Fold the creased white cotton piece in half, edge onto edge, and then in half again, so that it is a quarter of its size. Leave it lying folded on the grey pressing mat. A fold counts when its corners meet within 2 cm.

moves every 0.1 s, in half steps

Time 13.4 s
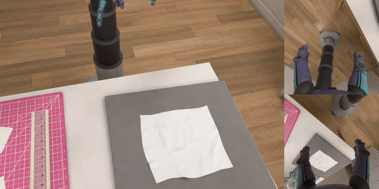C555 R483603392500600500553500585083t500450596i508549597m492549597e455516413 L520611431500600500448500415083t500550596i508451597m492451597e542552479

hold
R500504500 L500502500
R500512500e500512500 L500512500e500512500
R498524501e496526502 L500526500e500526500
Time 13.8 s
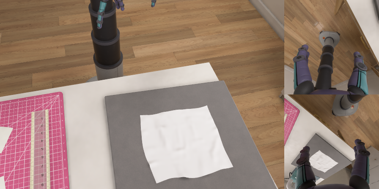C555 R483605392500600500553500585083t500450596i508549597m492549597e455517413 L520614431500600500448500415083t500550596i508451597m492451597e542553479

R498536501e498536501 L500536500e500538500
R500546500e505542497 L500544500e502542499
R500550500e508544494 L500550500e501546497
R500544500e503542496 L498546501e502542499
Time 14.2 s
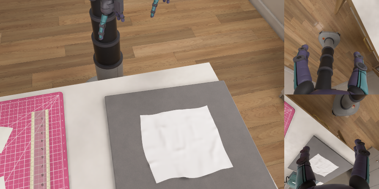C555 R483615392500600500553500585083t500450596i508549597m492549597e456526412 L520624431500600500448500415083t500550596i508451597m492451597e542562479

R500540500e500540500 L498540501e500540500
R500540500e500540500 L500538500e500540500
R500540500e500540500 L500540500e500540500
R500540500e500540500 L500540500e500540500
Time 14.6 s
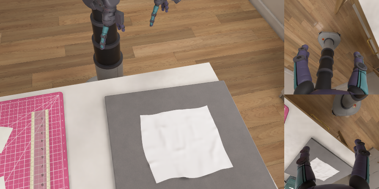C555 R483624392500600500553500585083t500450596i508549597m492549597e456535412 L520633431500600500448500415083t500550596i508451597m492451597e542572479

R499536503e497538504 L500536500e501538502
R499534503e497538504 L501536502e501538502
R500538500e500540500 L501538502e500538500
R500540500e501540497 L500540500e500540500
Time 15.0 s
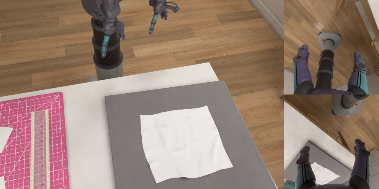C555 R483633392500600500553500585083t500450596i508549597m492549597e456544412 L520642431500600500448500415083t500550596i508451597m492451597e542580479

R500538500e500538500 L498538501e500540500
R500536500e498538501 L498536501e500538500
R500536500e496538502 L500534500e498536501
R500530500e492538506 L500528500e499534503
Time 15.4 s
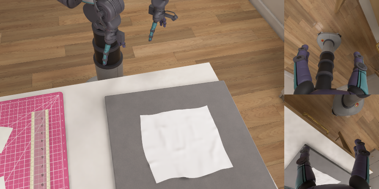C555 R483641392500600500553500585083t500450596i508549597m492549597e456553412 L520650431500600500448500415083t500550596i508451597m492451597e542589479

R500518500e493526508 L500518500e499524503
hold
hold
hold
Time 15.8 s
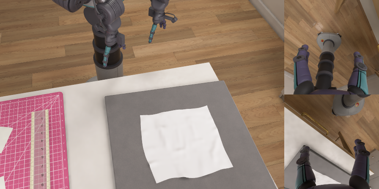C555 R483642392500600500553500585083t500450596i508549597m492549597e455556413 L520651431500600500448500415083t500550596i508451597m492451597e541592480

hold
R510502478
R521502455t500504500i500496500m500496500
R529502440t500508500i500493500m500493500
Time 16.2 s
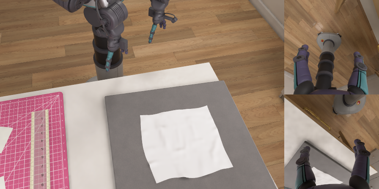C555 R486643385500600500553499585083t500452596i508547597m492547597e456557410 L520651431500600500448500415083t500550596i508451597m492451597e542592479

R532502436t500510500i500490500m500490500
R534502431t500511500i500490500m500490500
R536504426t500509500i500489500m500489500
R536506426t500507500i500489500m500489500
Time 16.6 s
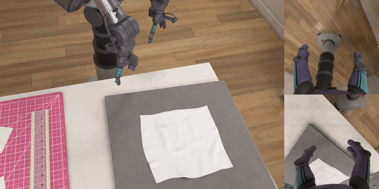C555 R494644369500600501553499585058t500465596i508534597m492534597e461564399 L520651431500600500448500415083t500550596i508451597m492451597e542592479

R536508430t500505500i500496500m500496500
R536510435t500505500i500496500m500496500
R537512437t500501500i500499500m500499500
R534514440t500508500i500489499m500489499
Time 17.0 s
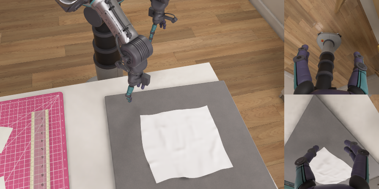C555 R502646355500600501553499585049t500469597i508529597m492529597e468574390 L520651431500600500448500415083t500550596i508451597m492451597e542592479

R530516446t500498500i500499500m500499500
R526516452t500500499i500500499m500500499
R523516460t500500499i500503500m500503500
R520516467i500501500m500501500
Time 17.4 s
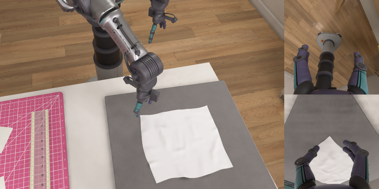C555 R508650345500600501553499585045t500471596i508527597m492527597e473585385 L520651431500600500448500415083t500550596i508451597m492451597e542592479

R518514472
R513512476
R510510484
R507506490
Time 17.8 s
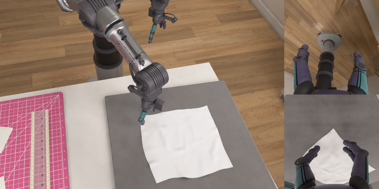C555 R511653340500600500553499585044t500472596i508527597m492527597e476594382 L520651431500600500448500415083t500550596i508451597m492451597e542592479

hold
hold
hold
R501506502
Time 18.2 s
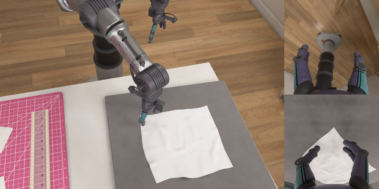C555 R511653340500600500553500585044t500472596i508527597m492527597e477595382 L520651431500600500448500415083t500550596i508451597m492451597e542592479

R504512503
R505516502
R507518501
R505518502
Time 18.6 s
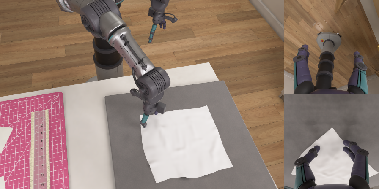C555 R512657340500600500553500585044t500472596i508527597m492527597e478597382 L520651431500600500448500415083t500550596i508451597m492451597e542592479

R505516502
R505514502
R503512501
R501510502
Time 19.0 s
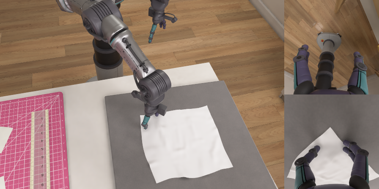C555 R513659341501600500553499585044t500472596i508527597m492527596e479600382 L520651431500600500448500415083t500550596i508451597m492451597e542592479

R500512500
hold
Rm500501501
Rt500501501
hold
Rt500502501i500498501m500499501
R500508500t500505500i500495500m500495500
R500506500
hold
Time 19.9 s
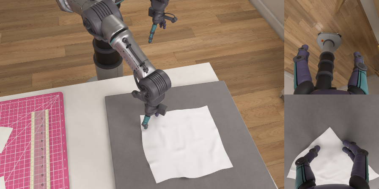C555 R513659341501600500553500585041t500472596i508525597m492525596e479600382 L520651431500600500448500415083t500550596i508451597m492451597e542592479

Rt500505500i500495500m500495501
Rt500505500i500495500
Rt500505500i500495500
Rt500505500i500495500m500495500
Rt500505500i500495500
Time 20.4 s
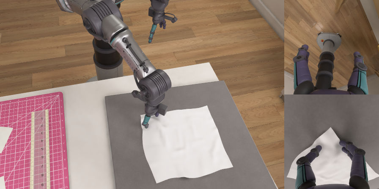C555 R513659341501600500553499585036t500475596i508519597m492525597e479600382 L520651431500600500448500415083t500550596i508451597m492451597e542592479

Rt500505500i500495500
Rt500505500i500495500
Rt500505500i500495500
Rt500505500i500495500m500495500
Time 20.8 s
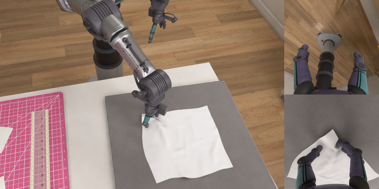C555 R513659341501600500553500585031t500477596i508514597m492524596e479600382 L520651431500600500448500415083t500550596i508451597m492451597e542592479

Rt500505500i500495500
Rt500506500i500495500
Ri500495500m500495500
Rt500501499i500495500
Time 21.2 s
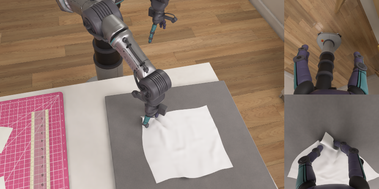C555 R513659340501600500553500585027t500478597i508509597m492522597e479600382 L520651431500600500448500415083t500550596i508451597m492451597e542592479

Ri500495500m500495500
Ri500495500
Ri500495500m500495500
Ri500495500
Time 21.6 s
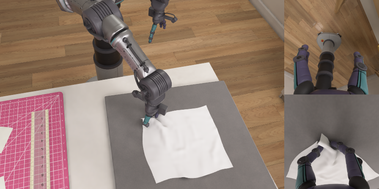C555 R513659341501600500553499585022t500478596i508503597m492520596e479600382 L520651431500600500448500415083t500550596i508451597m492451597e542592480

Ri500495500m500496500
Ri500495500
hold
hold
hold
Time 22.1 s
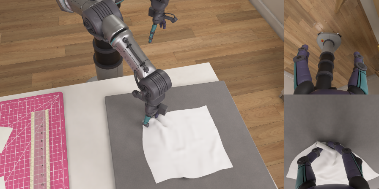C555 R513659341501600500553499585019t500478596i508498597m492519596e479600382 L520651431500600500448500415083t500550596i508451597m492451597e542592479

R497504499m500496500
Rt500503500i500498499m500498500
Rt500510498i500493496m500493499
R497504499t500518495i500488493m500487497
Rt500520492i500487491m500483495
R497502499t500515493i500490493m500485495
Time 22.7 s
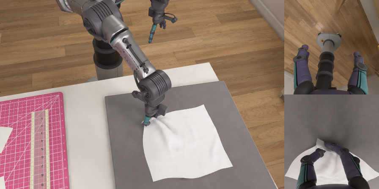C555 R513659341501600500553499585002t500488594i508493594m492510594e479600382 L520651431500600500448500415083t500550596i508451597m492451597e541592479

Rt500514494m500490497
hold
Rt500513494m500497500
Rt500513494
hold
Rt500513493m500497499
hold
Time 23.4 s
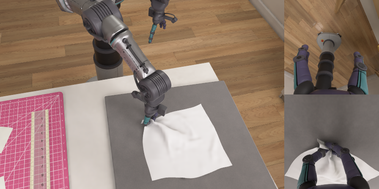C555 R513659340500600500553500585000t500491594i508494594m492501592e479600382 L520651431500600500448500415083t500550596i508451597m492451597e542592479

R500494500t500513493
R499488503
R497484504
R495482503
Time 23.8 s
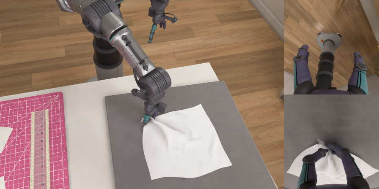C555 R513657341500600500553500585000t500491594i508494594m492501592e478598382 L520651431500600500448500415083t500550596i508451597m492451597e542592479

R493478503
R490476507
R488476508
R486476509
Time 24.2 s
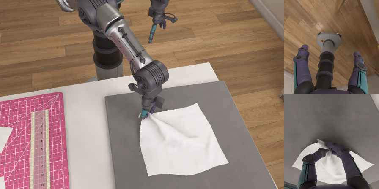C555 R510652342500600500553500585000t500491594i508494594m492501592e476592383 L520651431500600500448500415083t500550596i508451597m492451597e542592479

R485476509
R484476512
R482478513
R481480511
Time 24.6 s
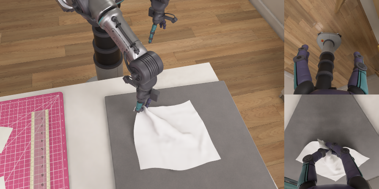C555 R506647345500600500553500585000t500491594i508494594m492501592e473585384 L520651431500600500448500415083t500550596i508451597m492451597e542592479

R481482511
R485486509
R492492506
hold
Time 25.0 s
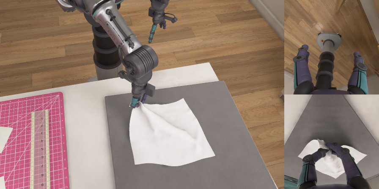C555 R504644346500600500553500585000t500491594i508494594m492501592e470581385 L520651431500600500448500415083t500550596i508451597m492451597e542592479

hold
hold
R491508504
R484514508
R481518511
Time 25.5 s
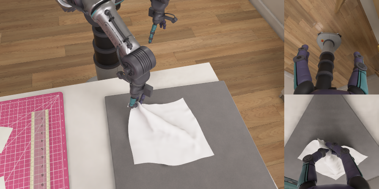C555 R502646347500600500553500585000t500491594i508494594m492501592e469580385 L520651431500600500448500415083t500550596i508451597m492451597e542592479

R479520512
R479522512
R479522512
R482522513
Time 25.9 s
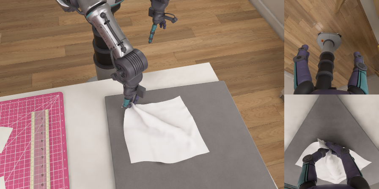C555 R498651350500600500553500585000t500491594i508494594m492501592e466578385 L520651431500600500448500415083t500550596i508451597m492451597e542592479

R482522513
R481520511
R483518510
R485516509
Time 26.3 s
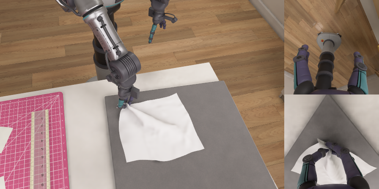C555 R494656352500600500553500585000t500491594i508494594m492501592e465578385 L520651431500600500448500415083t500550596i508451597m492451597e542592479

R485514509
R487512506
R489508505
R492506506
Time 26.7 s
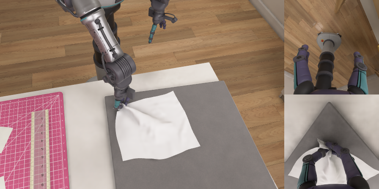C555 R491659354500600500553500585000t500491594i508494594m492501592e464578385 L520651431500600500448500415083t500550596i508451597m492451597e542592479

R494506505
hold
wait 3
Rt500511495i500492495m500500499
Rt500499500i500508501m500510503
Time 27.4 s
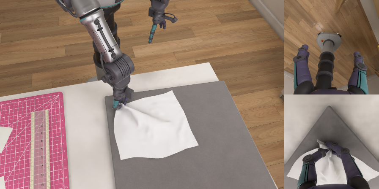C555 R490659354500600500553500585000t500491594i508495595m492502592e463578385 L520651431500600500448500415083t500550596i508451597m492451597e542592479

Rt500486503i500526503m500522505
Rt500481502i500532502m500524504
Rt500479502i500532501m500519502
Rt500483500i500526498m500515500
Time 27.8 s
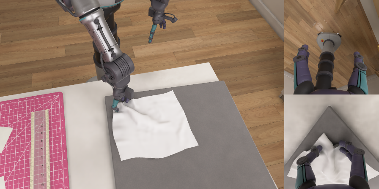C555 R490659354500600500553500585037t500474596i508523597m492522596e463577385 L520651431500600500448500415083t500550596i508451597m492451597e542592479

Rt500488499i500520497m500513500
Ri500511498m500511500
Rt500501500i500498501m500503501
Rt500513500i500487502m500492500
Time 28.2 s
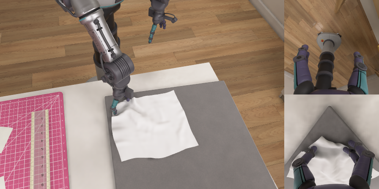C555 R490659354501600500553499585053t500467595i508535595m492527596e463578385 L520651431500600500448500415083t500550596i508451597m492451597e542592479

Rt500522497i500480500m500485498
Rt500524495i500480498m500481497
Rt500516496i500485498m500484497
Rt500507499m500491499
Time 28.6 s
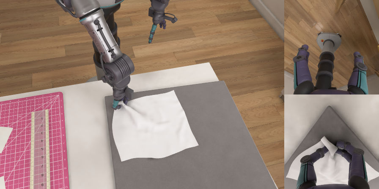C555 R490659354500600500553499585009t500491592i508514594m492509594e463578385 L520651431500600500448500415083t500550596i508451597m492451597e542592479

Rt500500502i500496501m500496501
Rt500498503i500499501
Rt500497502
Rm500500501
Rt500498501i500501501
Rt500498501m500501501
Rt500498501i500502501
Rt500498501m500501501
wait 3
R498496501t500498501
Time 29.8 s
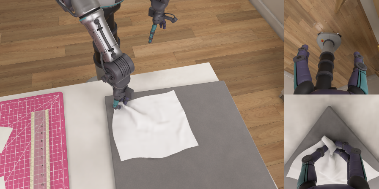C555 R490659354500600500553500585010t500488595i508512596m492507596e463578385 L520651431500600500448500415083t500550596i508451597m492451597e542592479

R498488501
R498480501e501488511
R500474500t500498501m500506501
R500472500t500495500i500504500m500510500
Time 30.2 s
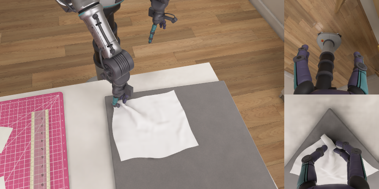C555 R490655354500600500553500585014t500486596i508513596m492509596e463575387 L520651431500600500448500415083t500550596i508451597m492451597e542592479

R499470498t500492500i500508500m500512500
R500470500t500490500i500511500m500512500
R501472502t500490500i500511500m500511500
R501474502
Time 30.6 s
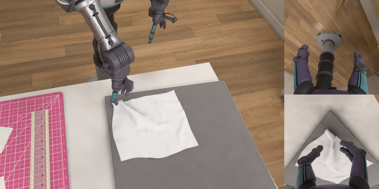C555 R490649354500600500553500585035t500476596i508523596m492523597e461572389 L520651431500600500448500415083t500550596i508451597m492451597e542592480

R498478501
R498484501
R500492500
hold
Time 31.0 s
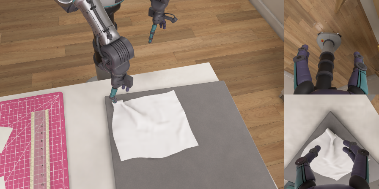C555 R490645354500600500553500585043t500472596i508527596m492527596e460571390 L520651431500600500448500415083t500550596i508451597m492451597e542592480

hold
hold
R502506499t500504500i500496500m500496500
R506514499t500505500i500495500m500495500
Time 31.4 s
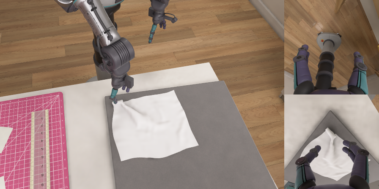C555 R490647354500600500553500585040t500474596i508526596m492525597e460571389 L520651431500600500448500415083t500550596i508451597m492451597e542592480

R507518497t500505500m500495500
R506520495t500505500i500495500m500495500
R506522495t500504500i500495500m500496500
R507524497t500506499m500496500
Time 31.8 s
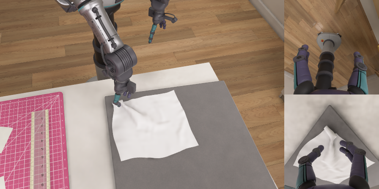C555 R492651353500600500553500585029t500480596i508520596m492520597e463574387 L520651431500600500448500415083t500550596i508451597m492451597e542592480

R507524497t500518494i500486497m500486497
R505524497t500501500i500499500m500499500
R504524498
R503522501
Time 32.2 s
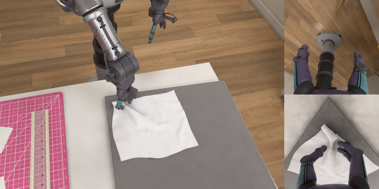C555 R493657352500600500553500585021t500484595i508517596m492516596e465578385 L520651431500600500448500415083t500550596i508451597m492451597e542592480

R501518502t500496501
R500514500
Rt500499500
hold
R500504500
Rt500499501m500501501
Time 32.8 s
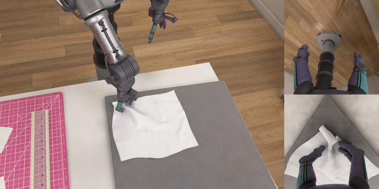C555 R493659353500600500553500585025t500482596i508518596m492518596e466579385 L520651431500600500448500415083t500550596i508451597m492451597e542592479

Rt500496501i500503501m500503501
Rt500492501i500507501m500508501
Rt500487500i500512501m500513501
Rt500482499i500518500m500519500
Rt500481498i500520499m500520499
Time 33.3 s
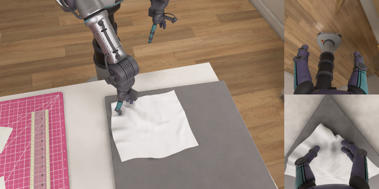C555 R493659352501600500553499585047t500468596i508526597m492526597e466579385 L520651431500600500448500415083t500550596i508451597m492451597e542592479

Rt500492500i500519499m500520499 L500500500
Rt500500501i500515498m500516498
Rt500505501i500509499
Rt500507500i500502500m500503500
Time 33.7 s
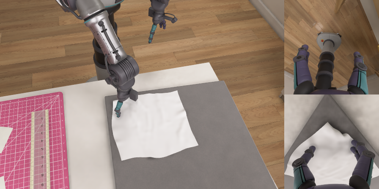C555 R493659352500600500553500585069t500462596i508543595m492543595e466579384 L520651431500600500448500415083t500550596i508451597m492451597e541592479

Rt500517500i500487502m500486502
Rt500531495i500474500m500473500
Rt500542484i500463494m500462494
Rt500536480i500464491m500464490
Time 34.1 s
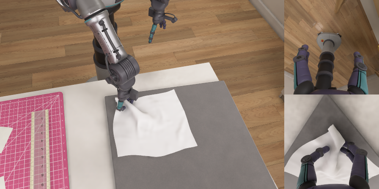C555 R493659353500600500553499585006t500497588i508515594m492514594e466579385 L520651431500600500448500415083t500550596i508451597m492451597e542592480

Rt500487504i500500501m500501501
Rt500471511i500517504m500518504
Rt500460511i500527504m500526504
Rt500476503i500525501m500524501
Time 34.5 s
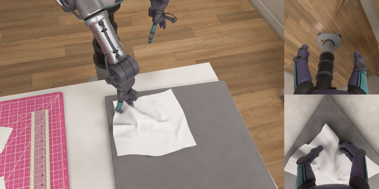C555 R493659353501600500553500585039t500473595i508523596m492523596e466579385 L520651431500600500448500415083t500550596i508451597m492451597e541592479

Rt500485501i500522500m500521500
Rt500492500i500517499m500517499
Ri500512499m500512499
hold
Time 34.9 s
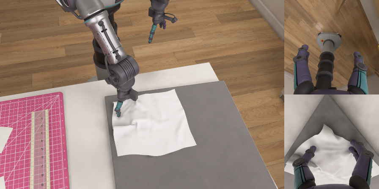C555 R493659353501600500553499585065t500464596i508542596m492539596e466579384 L520651431500600500448500415083t500550596i508451597m492451597e541592479

Rt500498500i500499500m500504500
Rt500499500i500492501m500503500
R498502501i500491501m500501500
R496502502t500501500i500493501m500500501
R495502503m500499500
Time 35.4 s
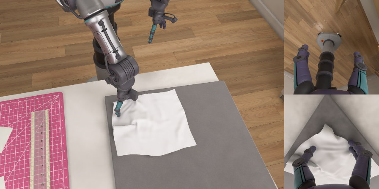C555 R493659353501600500553500585063t500463596i508536596m492539596e466579385 L520651431500600500448500415083t500550596i508451597m492451597e541592479

R492502506t500502500i500496500m500497500
R492502506t500502500i500496500
R493500503t500503500m500496501
R493498503t500503500i500497501m500496501
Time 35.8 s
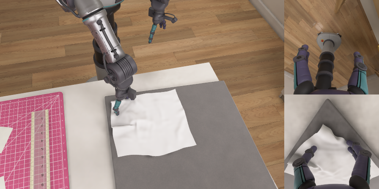C555 R492659353501600500553499585058t500466596i508533596m492536596e465578385 L520651431500600500448500415083t500550596i508451597m492451597e541592479

R496490502m500496501
R499478498i500500501m500496500
R501468493t500500501i500501500m500498500
R502464490
